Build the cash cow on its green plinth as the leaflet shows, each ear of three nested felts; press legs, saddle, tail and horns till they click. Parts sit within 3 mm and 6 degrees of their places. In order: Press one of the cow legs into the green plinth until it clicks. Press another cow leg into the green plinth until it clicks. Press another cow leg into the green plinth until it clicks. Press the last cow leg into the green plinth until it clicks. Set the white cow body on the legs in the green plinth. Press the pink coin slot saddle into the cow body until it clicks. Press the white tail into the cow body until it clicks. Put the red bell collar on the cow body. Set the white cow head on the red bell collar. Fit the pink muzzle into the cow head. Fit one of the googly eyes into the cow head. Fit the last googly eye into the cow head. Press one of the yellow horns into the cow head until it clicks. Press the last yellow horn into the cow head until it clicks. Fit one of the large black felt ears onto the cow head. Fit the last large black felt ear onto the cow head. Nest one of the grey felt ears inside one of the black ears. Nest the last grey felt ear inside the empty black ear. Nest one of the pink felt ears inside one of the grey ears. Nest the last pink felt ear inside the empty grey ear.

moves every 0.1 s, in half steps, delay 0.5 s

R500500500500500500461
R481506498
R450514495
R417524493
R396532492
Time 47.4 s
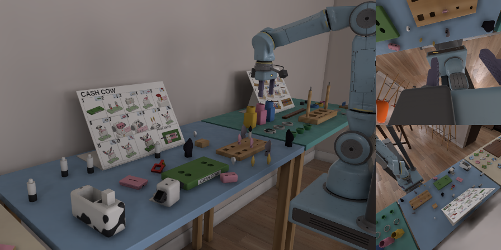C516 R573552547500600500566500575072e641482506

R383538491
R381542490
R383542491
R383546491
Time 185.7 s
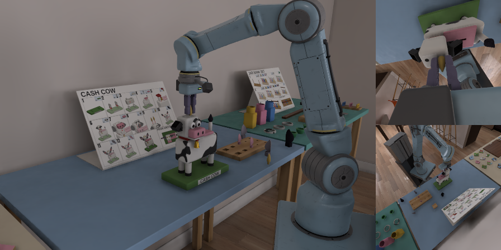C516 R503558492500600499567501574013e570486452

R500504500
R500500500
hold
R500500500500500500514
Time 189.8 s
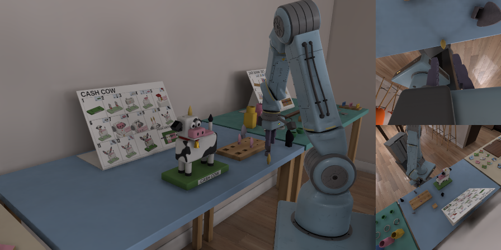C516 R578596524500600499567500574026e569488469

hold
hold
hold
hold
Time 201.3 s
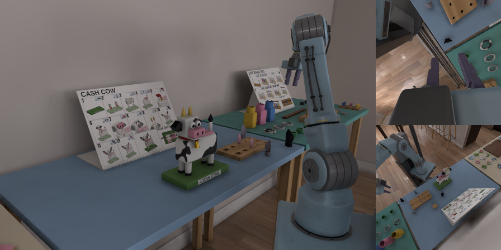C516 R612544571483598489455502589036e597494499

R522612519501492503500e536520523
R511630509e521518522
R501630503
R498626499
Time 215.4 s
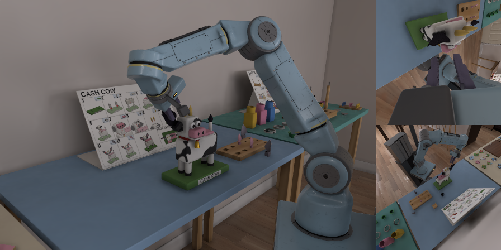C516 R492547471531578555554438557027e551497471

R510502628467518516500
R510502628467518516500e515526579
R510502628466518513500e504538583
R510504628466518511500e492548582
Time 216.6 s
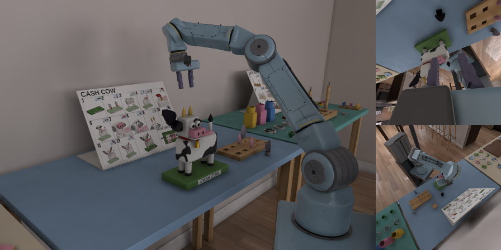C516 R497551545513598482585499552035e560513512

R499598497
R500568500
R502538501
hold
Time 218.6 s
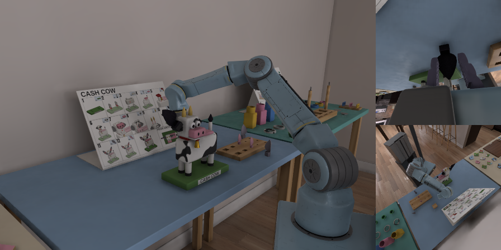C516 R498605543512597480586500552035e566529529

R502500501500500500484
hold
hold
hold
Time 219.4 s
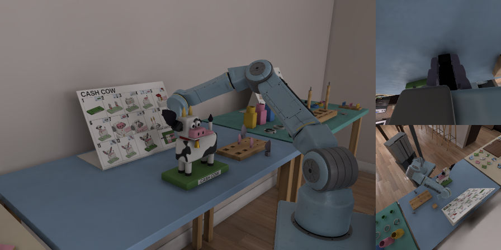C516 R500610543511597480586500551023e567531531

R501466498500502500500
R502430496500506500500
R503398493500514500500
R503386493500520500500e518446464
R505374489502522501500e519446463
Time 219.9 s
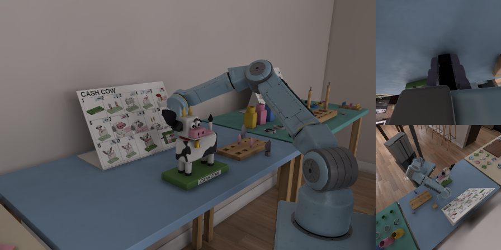C516 R500610543511597480586500551023e567531531

R505374489500524500500e516448459
R508384482497536501500e517452457
R510396474496550500500e523454458
R512424468494560499500
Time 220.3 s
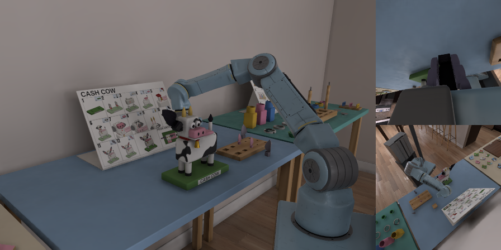C516 R500593542510597480589500545023e570520525

R512456468491564500500
R514480469491568500500
R513490466491568500500
R511496466489566500500e534468463
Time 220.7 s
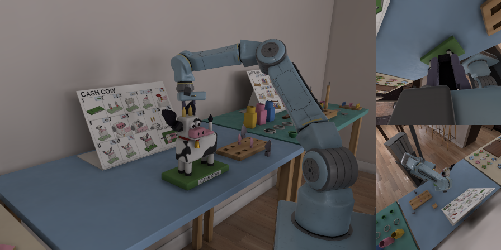C516 R502567538504597478598501521023e575509515

R514498469487568499500e533470462
R514500469486568498500e529470456
R513500466484566497500e522470451
R513498466482566496500e519470449
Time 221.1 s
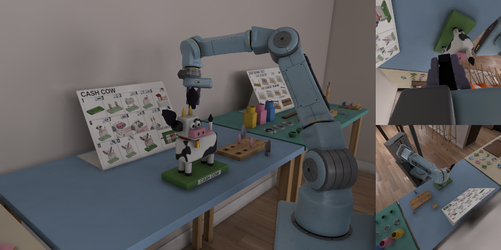C516 R504558531492596474596500472023e582501507

R513498466479564497500
R513498466475564497500
R513498466475562497500
R515500467475562497500
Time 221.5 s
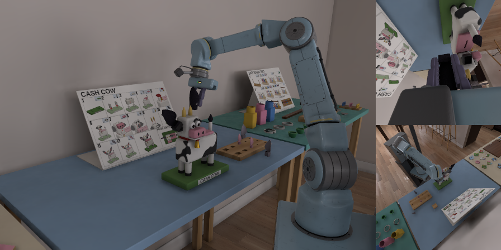C516 R507557524479594472570494428023e588494497

R513500466473562497500
R512500468470562498500
R512502468470562498500
R514506469470558498500
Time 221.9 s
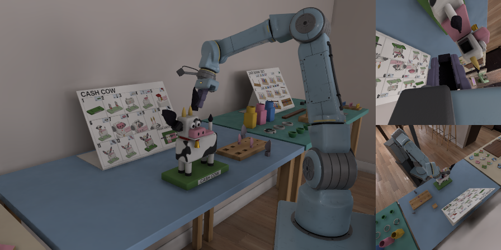C516 R510557516465589470521476405023e592488485

R511512470470552498500
R511514476475542497500
R507512484481530498500
R503508493491514500500
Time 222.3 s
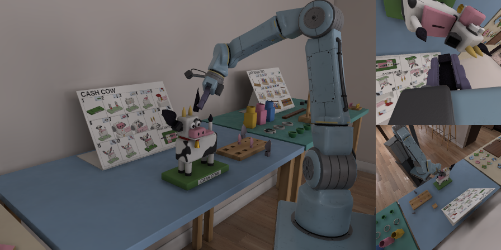C516 R513557508453583471475456414023e593484472

R501502498497504501500
hold
hold
hold
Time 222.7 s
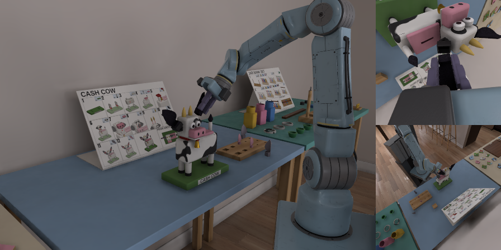C516 R515559503446579472451443434023e594483465

hold
hold
hold
hold
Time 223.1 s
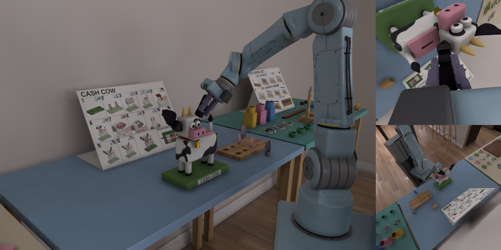C516 R516560503444578472448441438023e594483464

R498508495496504500500
R495512491494506499500
R493512490
R494508493
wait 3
R497508497
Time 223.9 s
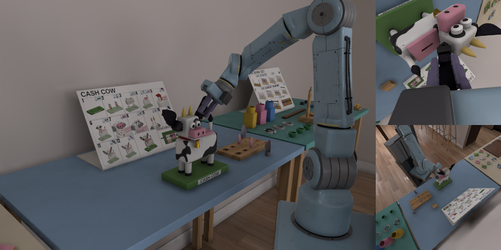C516 R515562501444578471447440441023e594483465

R494514493
hold
R499502497
hold
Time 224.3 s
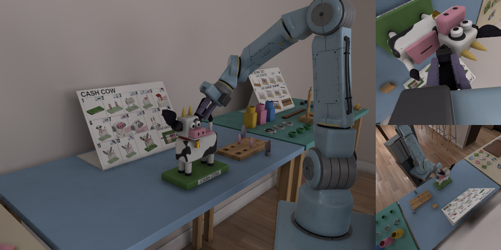C516 R514563501444578472447440441023e594483465

hold
R500500500500500500514
R498500499500500500505
hold
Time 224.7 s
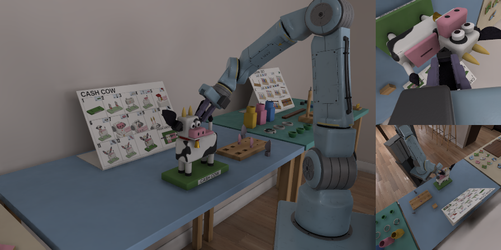C516 R514564500444578472447440441023e593483466

hold
hold
hold
R512492503
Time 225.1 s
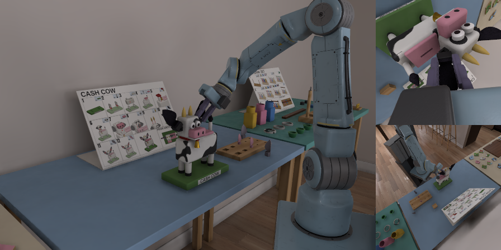C516 R514564500444578472447440441032e593483466

R524480504
R543460506
R559452516503496497500
R577482539517484492500
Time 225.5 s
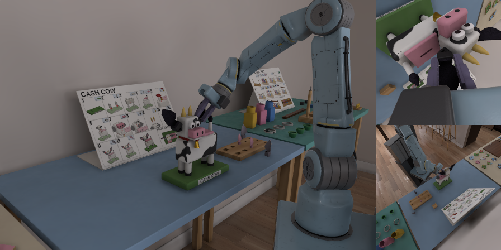C516 R514564500444578471447440441028e593483466

R587522564532468484500
R586546572537456477500
R582554570538450475505
R577556568537448473500
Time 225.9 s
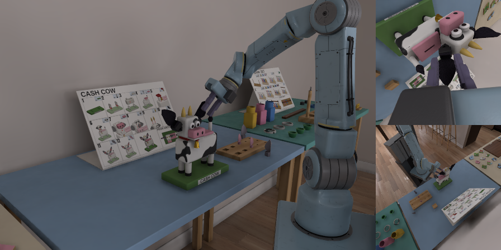C516 R522557502444578472447441439028e595482457

R570554563533448471500e509506548
R569554562531446470500e510508551
R570554563527446469500
R570558563524444467500
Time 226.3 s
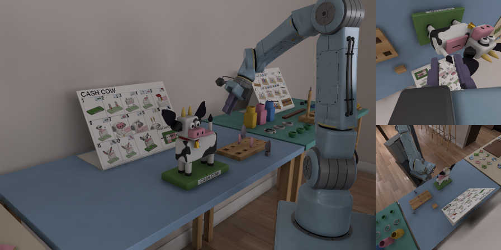C516 R541564516463591480463466413029e596483463

R575562567520444465500
R575564567515450467503
R574566564511456470500
R558556552509466475497
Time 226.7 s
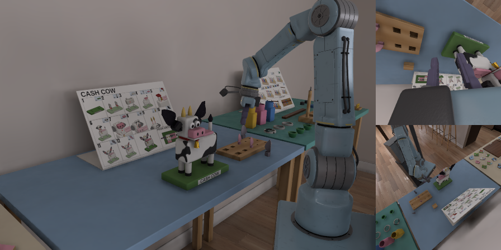C516 R558578531493600494502494400033e598484473

R539538535507478484500e504518539
R520520518504488491500
hold
hold
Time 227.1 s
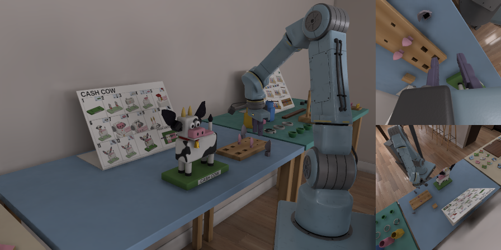C516 R572590544514599505533500406036e599488487

hold
hold
hold
hold
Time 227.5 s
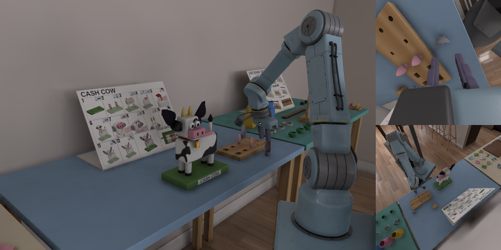C516 R578595548520597509543500410030e599491492

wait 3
R502516501500492500500
R505532502500486500500
R509548504
R511554505
R509550504
R509540504
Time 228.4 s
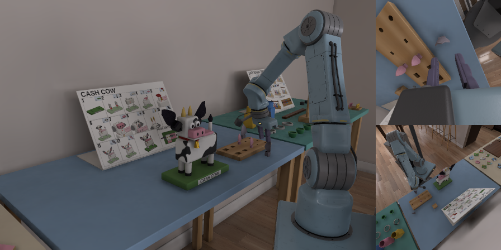C516 R578596549520597510545500411030e599491493

R506522501
hold
hold
hold
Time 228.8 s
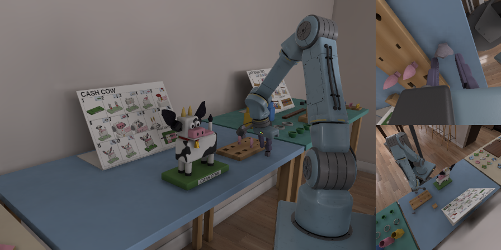C516 R580607549520597511549500413030e599495500

R501500498500498500484
hold
hold
hold
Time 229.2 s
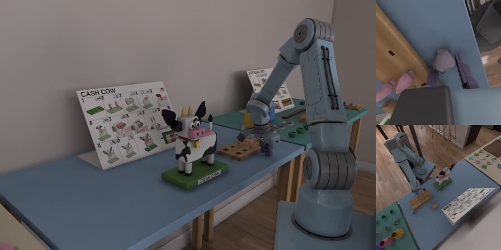C516 R581610550520597511549500413030e598496502

R500500500500502500493
hold
hold
hold
hold
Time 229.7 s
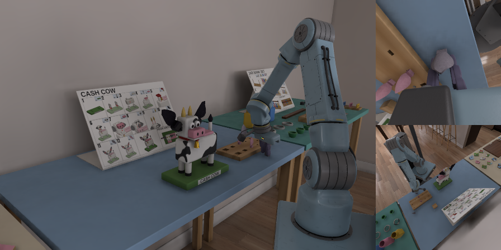C516 R581610549520597511549500413018e598496502

hold
R494466495497494501500
R485432489496488505500e520472450
R475406478493482510500e523464429
R465392471488474512500e516464415
R457384463487468514500e506468408
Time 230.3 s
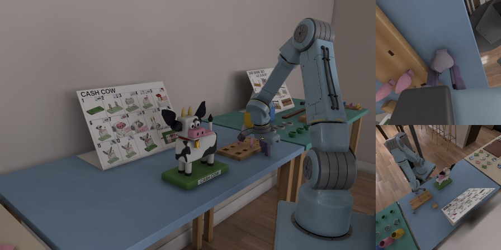C516 R581610549520597511549500413018e598496502

R455386460488464517500e497472411
R448390455486458520500
R440394449487450525500
R433412445489444530500
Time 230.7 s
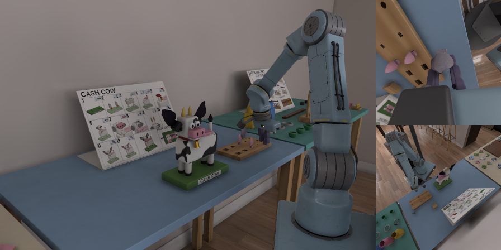C516 R574588544511599507563498422018e602489487

R430426442490440533500
R428444441492438536500
R430460442496440538500
R431476440500442539500
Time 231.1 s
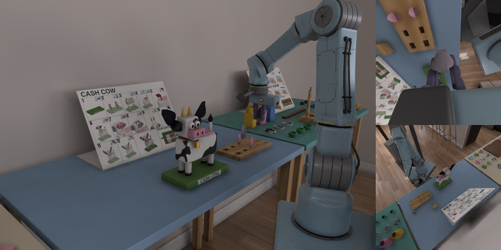C516 R564567535497600500582503443018e600483468

R431488440502442540500
R430496442505444542500
R428502441509446544500
R428506437512448545500
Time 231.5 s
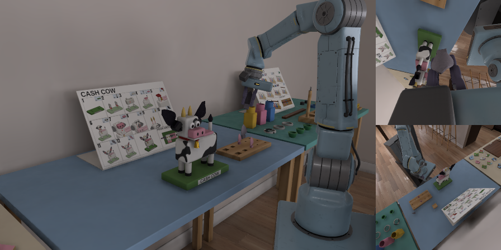C516 R547553520471595487595528489018e595482457

R427510438513452543500
R435510451512462536500
R445510471508474526500
R456512491504486515500
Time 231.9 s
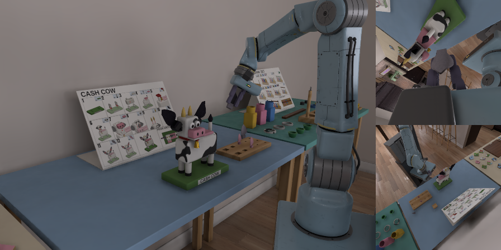C516 R533552509453585476582552524018e594482453

R466512507
R483508508
R496502505
hold
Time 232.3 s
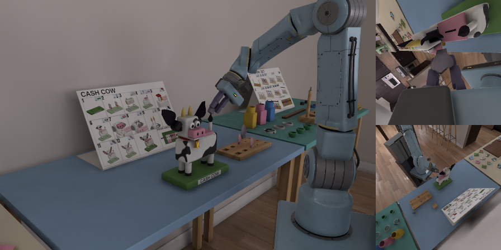C516 R518555498440572467554568550018e594482456

hold
hold
hold
hold
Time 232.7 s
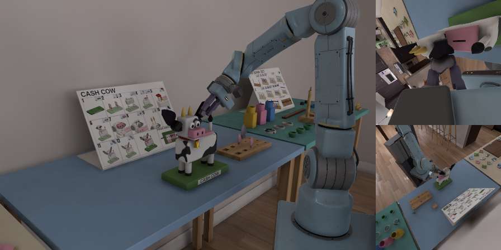C516 R515556500439572467553568551018e595483462

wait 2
R494504499502498501500
R487510501504496502500
R487510499
R495506498502500501500
R497506497
R496506498
hold
